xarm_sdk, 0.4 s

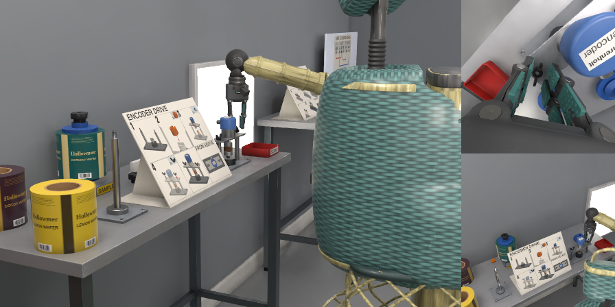R 561 -649 148, 0 1 -100, 93 37 1, 24. Camera 16 1579 519, 24 -95 -21, -97 -25 0
arm.set_servo_cartesian([560.6, -648.9, 148.2, 179.6, -0.3, 111.9])
arm.set_gripper_position(182)

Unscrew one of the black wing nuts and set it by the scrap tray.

arm.set_servo_cartesian([560.9, -648.8, 164.0, 179.7, -0.7, 66.8])
